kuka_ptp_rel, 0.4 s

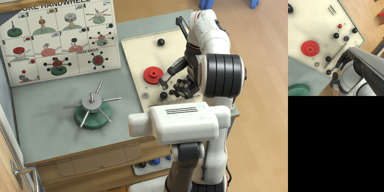R joints 19 16 110 -17 90 39, 462 -37 988, -22 80 -57, -19 -60 -78, 8, tips 24 45 155, 25 88 157, 9 62 105, -14 57 94, -31 55 84. Torso joints 540. Base. Camera -352 344 2333, 51 -19 -84, -30 -95 3

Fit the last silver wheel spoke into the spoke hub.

PTP_REL {A1 0.20, A2 1.37, A3 -1.92, A4 -10.57, A5 9.45, A6 25.58}
GRIP(8.8)
